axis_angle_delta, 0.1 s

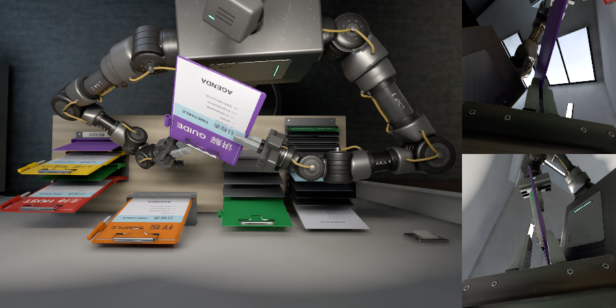R 326 -194 1184, -9 78 62, -73 38 -57, 26. L 314 -39 1290, -46 -89 -2, 73 -38 57, 3. Base. Camera 391 -56 2106, -4 -1 -100, 6 100 -1

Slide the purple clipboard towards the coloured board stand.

right position: -0.2 -3.2 -2.2; rotation: -0.53 0.62 0.58 0.9
left position: 0.0 -0.1 0.1; rotation: -0.90 0.43 -0.02 0.5; gripper: 0.1
base: 0.0 0.0 0.0
